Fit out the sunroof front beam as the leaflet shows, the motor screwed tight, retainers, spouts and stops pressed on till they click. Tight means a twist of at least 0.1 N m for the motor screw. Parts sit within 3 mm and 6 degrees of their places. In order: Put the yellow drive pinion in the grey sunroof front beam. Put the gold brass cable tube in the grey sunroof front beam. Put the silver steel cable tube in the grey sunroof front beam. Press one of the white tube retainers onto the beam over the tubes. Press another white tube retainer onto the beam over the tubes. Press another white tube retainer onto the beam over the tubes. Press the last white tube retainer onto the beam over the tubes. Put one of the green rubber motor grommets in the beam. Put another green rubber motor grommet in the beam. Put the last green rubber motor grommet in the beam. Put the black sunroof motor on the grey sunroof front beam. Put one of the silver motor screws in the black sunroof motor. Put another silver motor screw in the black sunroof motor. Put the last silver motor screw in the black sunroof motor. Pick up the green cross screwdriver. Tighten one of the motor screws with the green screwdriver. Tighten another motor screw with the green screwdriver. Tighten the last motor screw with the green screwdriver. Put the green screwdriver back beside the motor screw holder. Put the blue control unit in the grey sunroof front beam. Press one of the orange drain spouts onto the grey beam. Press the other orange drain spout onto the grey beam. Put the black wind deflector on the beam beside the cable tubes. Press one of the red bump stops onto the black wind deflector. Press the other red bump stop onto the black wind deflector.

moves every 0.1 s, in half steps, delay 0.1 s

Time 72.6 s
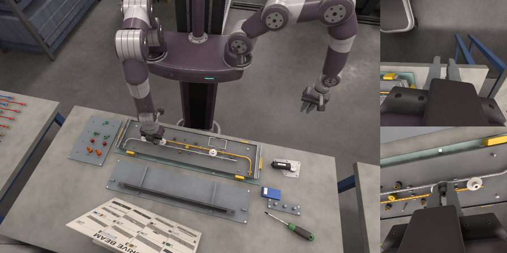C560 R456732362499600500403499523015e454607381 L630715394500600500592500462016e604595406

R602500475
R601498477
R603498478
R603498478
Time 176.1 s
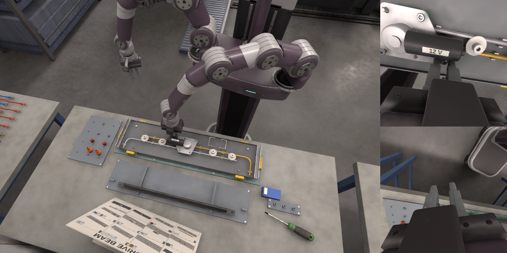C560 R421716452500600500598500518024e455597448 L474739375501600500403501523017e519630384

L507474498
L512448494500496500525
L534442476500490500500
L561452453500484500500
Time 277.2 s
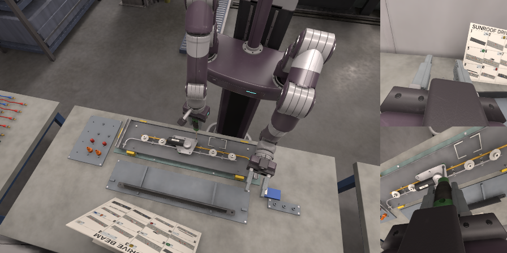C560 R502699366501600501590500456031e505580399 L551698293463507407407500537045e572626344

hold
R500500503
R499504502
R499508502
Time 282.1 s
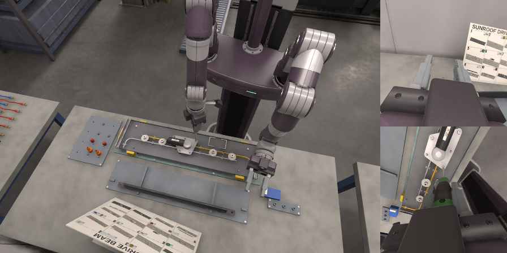C560 R501702366500600500455500589031e504582397 L552698293463507407407500537045e572626344

R502498501500400500500
R500498500500400500500
R500498500500398500500
R500498503500398500500
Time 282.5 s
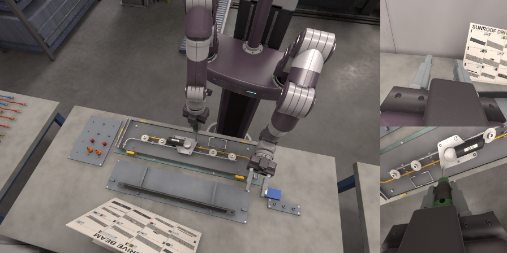C560 R501702366500600500405500531031e504582397 L552698293463507407407500537045e572626344

R500498503500398500500
R502498501500400500500
R502498501500400500500
R500498503500398500500
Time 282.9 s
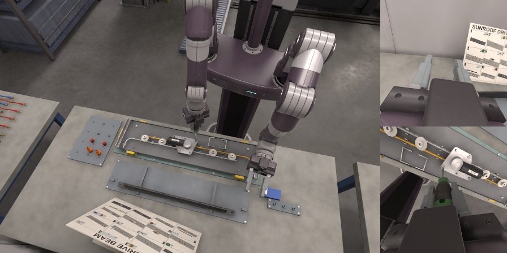C560 R501702366500600500411500455031e505582397 L552698293463507407407500537045e572626344

R500498503501398498500
R500498503501398498500
R502500504500398500500
R502500504498398499500
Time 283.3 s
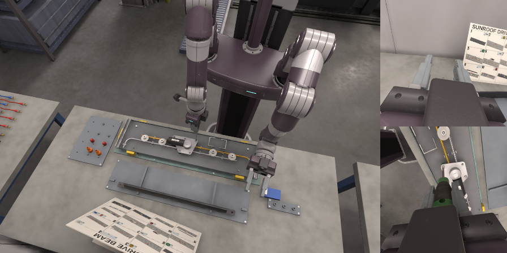C560 R501702366500600501469501405031e505582397 L552698293463507407407500537045e572626344

R500498503498400499500
R500498503500398500500
R500498503500398500500
R500498503500400500500
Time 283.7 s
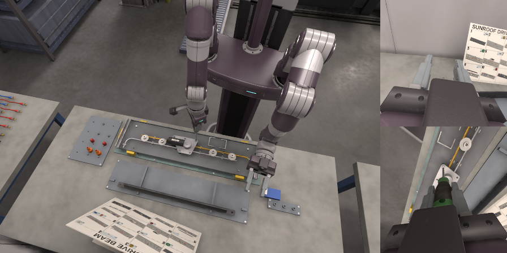C560 R502702366500600500545500411031e505582397 L552698293463507407407500537045e572626344

R500498503500406500500
R500502503498442499500
R500504503498488499500
R500504503500542500500
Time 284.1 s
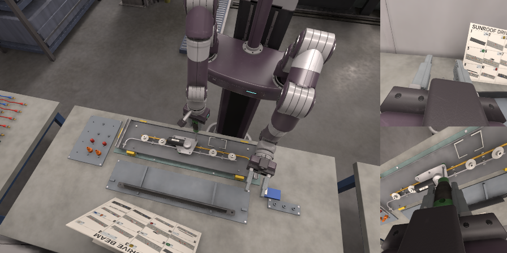C560 R502702366500600500590500455031e505582396 L552698293463507407407500537045e572626344

R502502501500584500500
R499502502500600500500
R499502502500604500500
R499502502500606500500
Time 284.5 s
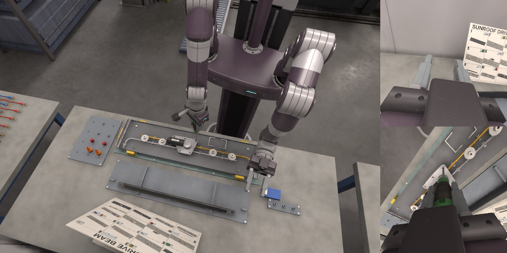C560 R502702366500600500556500417031e505582396 L552698293463507407407500537045e572626344

R499502502500606500500
R499502502500604500500
R500502503500604500500
R500502503500606500500
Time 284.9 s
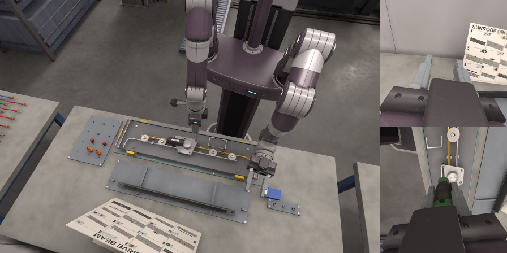C560 R501702366500600500480500402031e504582396 L552698293463507407407500537045e572626344

R500502503500606500500
R499502504500604500500
R499502504500606500500
R499502504500606500500
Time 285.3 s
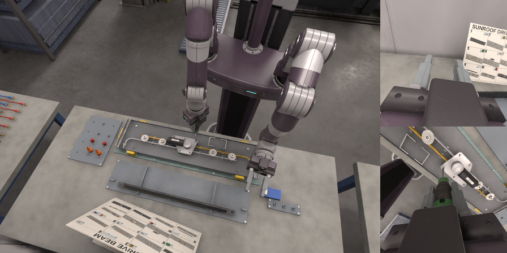C560 R501703366500600500416500446031e504582396 L552698293463507407407500537045e572626344

R500502503500606500500
R500502503500606500500
R500502503501606498500
R500502503500606500500
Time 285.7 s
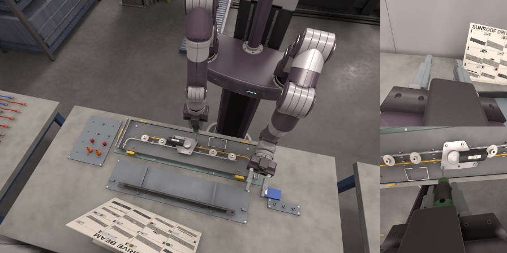C560 R501703366500600500403500523031e505582396 L552698293463507407407500537045e572626344

R502502504500606500500
R502502504500606500500
R502502504498606499500
R500502503498604499500
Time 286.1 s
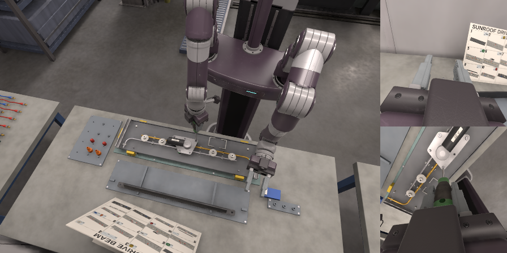C560 R501703366499600500449500586031e505582396 L552698293463507407407500537045e572626344

R502502501498604499500
R502502501500606500500
R502502501500598500500
R502502501498560499500
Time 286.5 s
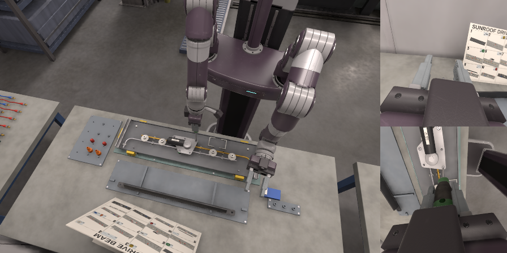C560 R501703366499600500526500596031e505583396 L552698293463507407407500537045e572626344

R500502503498522499500
hold
hold
R502498501500490500500
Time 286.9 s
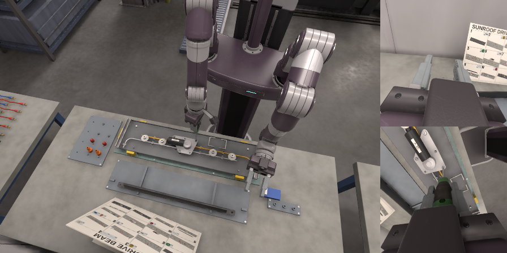C560 R501703366500600500551500586031e505583396 L551698293463507407407500537045e572626344

R500494503500474500500
R498492503498444499500
R498496503498414499500
R499498502500400500500
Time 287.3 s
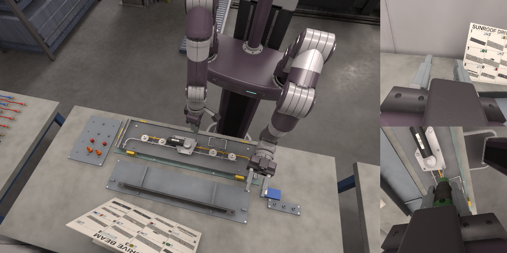C560 R501702366500600500530500595031e505582397 L552698293463507407407500537045e572626344

R499498502503400500500
R500498500501400498500
R500498500500400500500
R500498503500398500500
